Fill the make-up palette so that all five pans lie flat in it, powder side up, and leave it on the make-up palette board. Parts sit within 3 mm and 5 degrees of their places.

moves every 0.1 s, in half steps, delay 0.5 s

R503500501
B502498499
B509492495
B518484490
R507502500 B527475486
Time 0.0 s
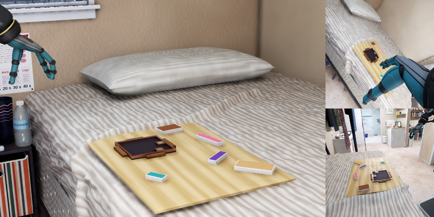C516 R416565554500600500580500560081t513490603i518589604m503589605e322523556

B534468482
B540462478
B545457475
B548454473
B550452473
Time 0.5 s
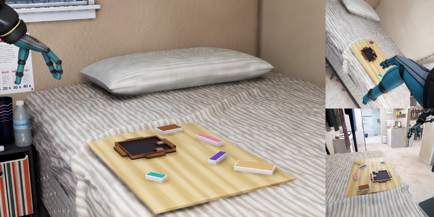C516 R424565551500600500582500558081t513490603i518589604m503589605e331523555

B550452473
B549454474
B545458475
B540463478
B533469482
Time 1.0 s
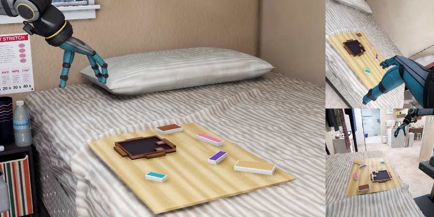C516 R456565537500600500586500551081t513490603i518589604m503589605e363523550

B525476486
B517484491
B508493495
hold
hold
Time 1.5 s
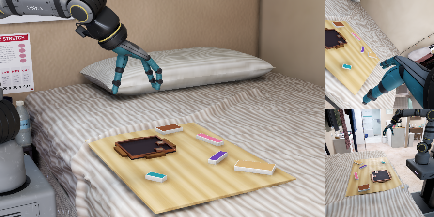C516 R485565522500600500590500543081t513490603i518589604m503589605e393523542

hold
hold
hold
hold
Rt500499500i500501500
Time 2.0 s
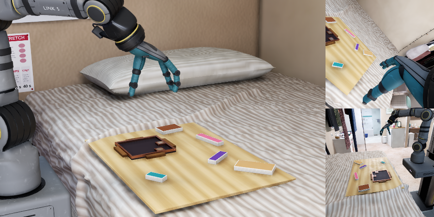C516 R490565518500600500591500542081t513490603i518589604m503589605e399523540

Rt500495498i500506497m500503498
Rt498488493i500514492m500511494
Rt500483489i500517489m500514491
Rt500484488i500516488m500515490
Ri500512489m500511491
Rt500495495m500508494
Ri500504496
Rt501499499
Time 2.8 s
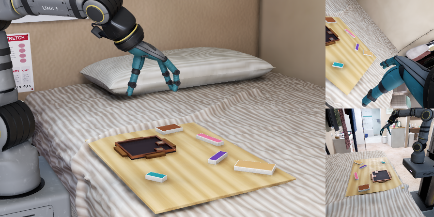C516 R490565518500600500591500542081t512482600i518595602m503595602e399523540

R504502502t501504504i500495504m500495504
R505506508500504500500t500509508i500489509m500488509
R515520524500510500500t500511509i500488509m500488509
R530538547500518500500t500509506i500488508m500488508
R548560571500528500500t500506504i500487508m500488507
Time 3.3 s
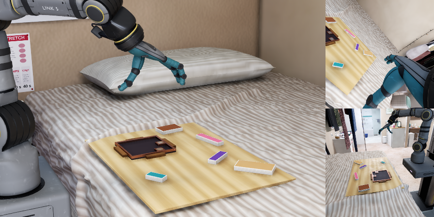C516 R490565518500600500591500542081t512469589i518610590m503610591e398523540

R561576591500536500500t500504502i500488506m500488505
R568584601500542500500t500505502i500488504m500488502
R570590609500544500500t500506503i500489502m500488501
R570590609499544498500t500507504i500491501m500488500
R568590606499542498500t500508503i500489500m500488500
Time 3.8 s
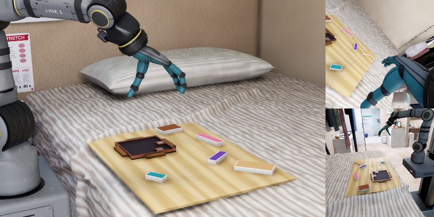C516 R493569523500600500594500535081t513480598i518597600m503596602e398524541

R565586605501540497500t500512502i500488500m500488500
R563584609502540496500t500512502i500489500m500489500
R564584614502542496500t500511500i500495500m500495500
R566586614500544496500t500510500i500495500m500496500
R567586611498544497500t500510500m500498500
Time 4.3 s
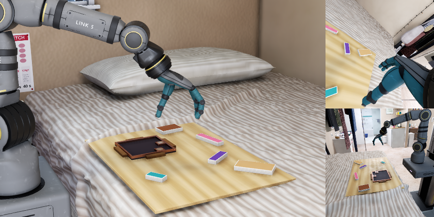C516 R509590548498600499600502501075t513489603i518578605m503576605e408523539

R565586605498542497500t500511500i500497500
R558582594501540497500t500505500i500495500m500497500
R549570576501534497500t500499500i500499500m500499500
R537552554501526497500t500502500
R523532533499516498500t500508499i500496499m500498499
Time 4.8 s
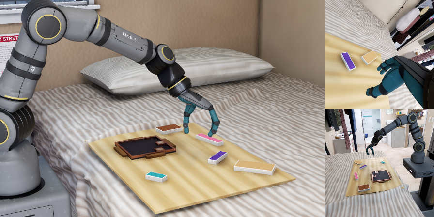C516 R523609573499600500595501469047t513506605i518566605m503566605e437532538

R513516516t500501500i500501500m500501500
Rt500501500
Rt500499500
hold
hold
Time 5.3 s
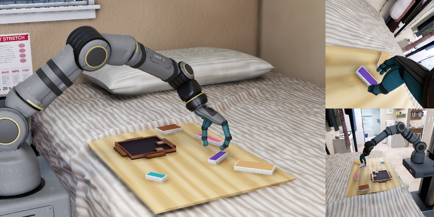C516 R533623589499600500585501448038t513513605i518563605m503564605e454549552

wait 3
R502500499
hold
hold
R501498497
hold
hold
R502508499
R503518498500502500500
R503528498
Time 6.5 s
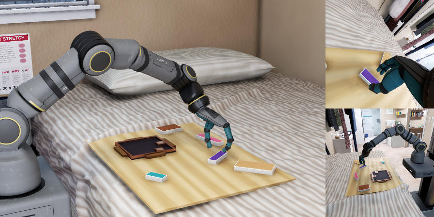C516 R534624589500600500585500447038t513514605i518564605m503565605e454550553

R502532496e511514498
R502528496
R502518496
hold
R502502499
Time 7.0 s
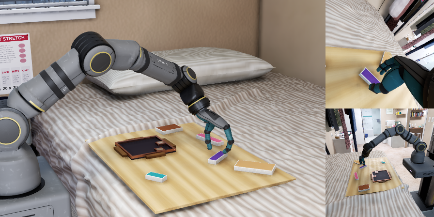C516 R534627589500600500584500446038t513514605i518564605m503565605e455551553

hold
Rt500506500i500495500m500495500
hold
Ri500495500m500495500
Rt500505500i500495500m500495500
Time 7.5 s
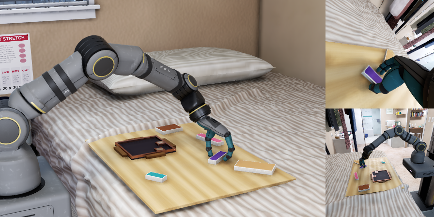C516 R535631589500600500584500446038t513514605i518564605m503565605e456553553

Rt500503499i500497499m500499499
Rt500501500i500498500m500498500
Rt500502500i500498500
Rt500506499i500496499m500498500
Rt501508498i500495499m500497499
hold
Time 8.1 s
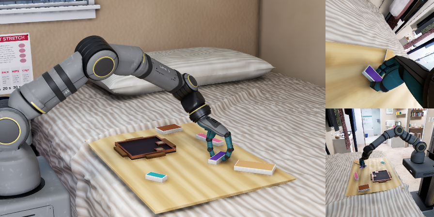C516 R535631589500600500584500446025t513521605i518558605m503558605e457553553

Rt501508498i500495499m500497499
Ri500494499
R499496498t500507499
R499490498
R499476498
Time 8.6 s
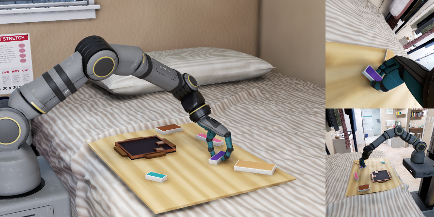C516 R535631589500600500584500446022t513523604i518557605m503557605e457553553

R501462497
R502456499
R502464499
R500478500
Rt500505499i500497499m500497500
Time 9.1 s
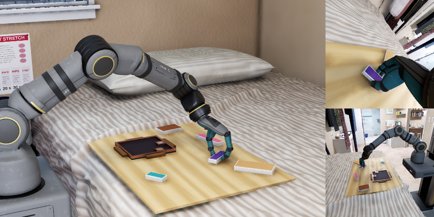C516 R534629589500600500584500446022t513522604i518556605m503557605e456552553

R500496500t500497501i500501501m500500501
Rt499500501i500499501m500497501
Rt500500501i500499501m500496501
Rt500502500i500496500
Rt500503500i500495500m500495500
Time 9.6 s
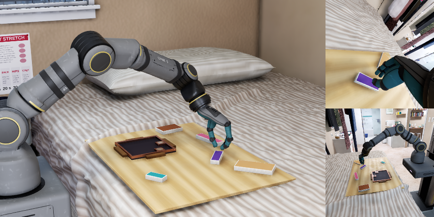C516 R534623589500600500584500446010t513529603i518551604m503554604e455550552

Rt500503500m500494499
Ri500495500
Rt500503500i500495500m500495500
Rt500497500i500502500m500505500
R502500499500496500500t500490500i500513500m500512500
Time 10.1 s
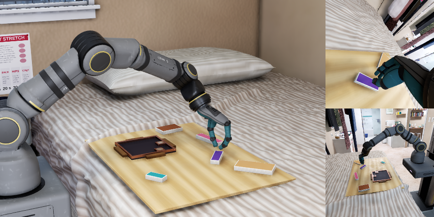C516 R534622589500600500584500446006t513530604i518548605m503549606e455550552

R502504499500490500500t500485500m500517500
R500508500500478500500t500484500i500518500m500514500
R498510501500468500500t500489500m500510500
R498510501500462500500
R499510498500464500500
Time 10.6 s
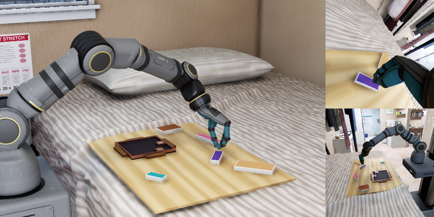C516 R534622589500600500585500447006t513530604i518547605m503549605e455550552

R499506498502474499500
R499504498502486499500
R500500500500494500500
hold
hold
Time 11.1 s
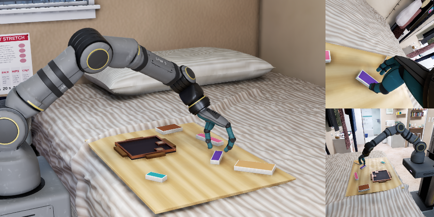C516 R534625589500600499594500467037t513514604i518564605m503564605e453547548

R500500500
hold
hold
R500506500
R498514501
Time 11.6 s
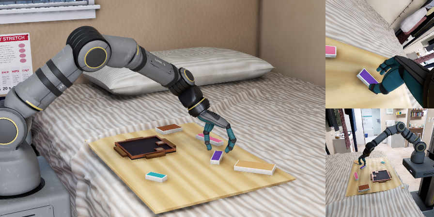C516 R534625589500600500596500473038t513514604i518565605m503564605e453547547

R498524501
R498528501
R498522501
R498514501
hold
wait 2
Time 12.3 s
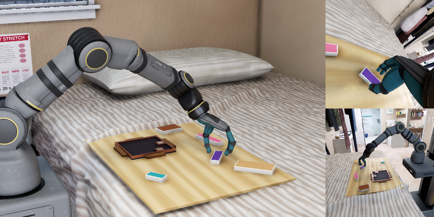C516 R534629589500600500596500473038t513514604i518565605m503564605e454548548

Rt500506500i500495500m500496500
hold
Ri500494500m500496500
Rt500504500i500495500m500496500
Rt500503500m500496500
Rt500501500m500499500
Rt500505499i500496499m500499500
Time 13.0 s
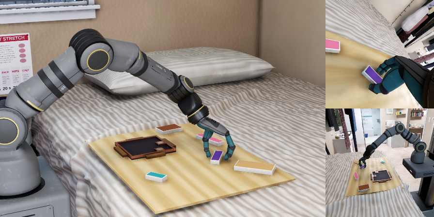C516 R534630589500600500596500473037t513515604i518564605m503564605e454548548

Rt500507498i500494498m500499499
hold
Rt501507499m500498500
R499496498
R499490498
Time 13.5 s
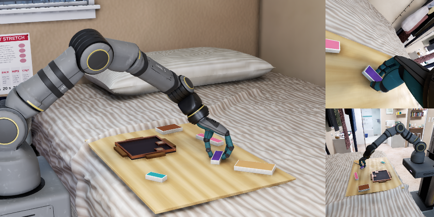C516 R534630589500600500596500473024t513520604i518557606m503558605e454548548

R499476498i499495499e497492488
R499460498
R499454498
R500464500
R500480500
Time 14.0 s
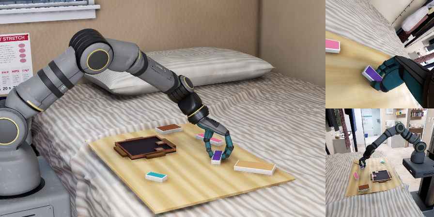C516 R534630589500600500596500473022t513522604i518556605m503557605e454548548

hold
hold
hold
R496498500500504500500
R486498504500508500500
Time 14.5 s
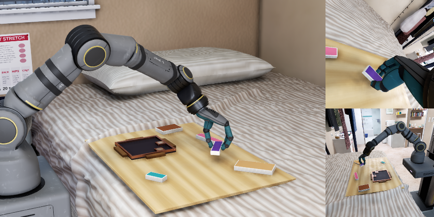C516 R533623589500600500596500473022t513522604i517556605m503557605e453546546

R462498510500520500500
R434500516501532502500
R403500522501548502500
R380502525499558503500
R370500524497564502500
R369502522497566502500
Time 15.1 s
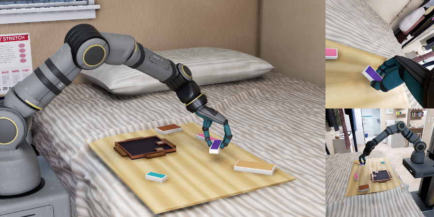C516 R532622590500600500596500470022t513522604i517556605m503557605e452545547

R369504522497566502500e478496533
R373506525497564502500e485502531
R388512522497554502500e490506528
R409516518498542501500e495508525
R440518510498528501500e499508517
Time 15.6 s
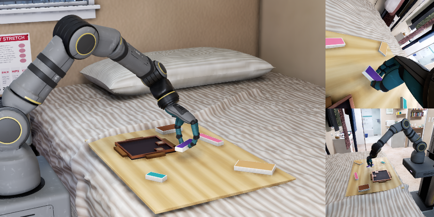C516 R506623595499600500574501432022t513522604i517556605m503557605e444540555

R467516504499516503500
R487512501
R494506499
R497502499
hold
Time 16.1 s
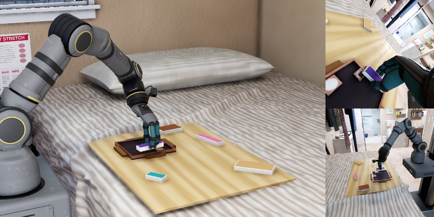C516 R483625600499600499543499410022t513522604i517556605m503557605e441540560

hold
hold
Ri500495499m500498499
hold
hold
R500500500
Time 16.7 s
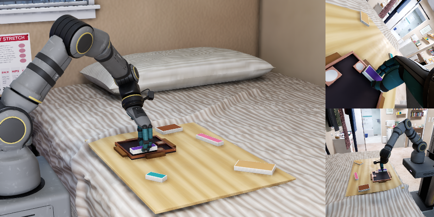C516 R481627600498600499541500409022t513522604i517556605m503557605e441541561

R499502503501502502500
R499504503
R501506502
R502506499
R502506499
R501504497
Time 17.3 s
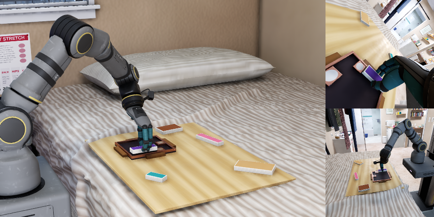C516 R481627601498600499541500409022t513522604i518556605m503557605e442541561

R501502494t500505499i500496499
Rt500502500i500499500m500499500
R501500494t500499500i500501500m500501500
Rt500499500i500502500m500502500
Rt500498500i500503500m500503500
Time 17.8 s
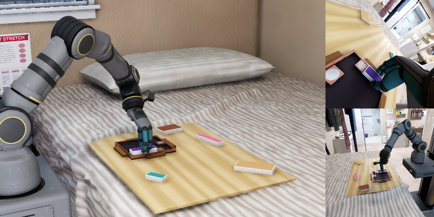C516 R481628601497600499540500408022t513522604i518556605m503557605e442542562

Rt500498500i500503500m500503500
Rt500498500
Ri500502500
Rt500499500
Rt500499500
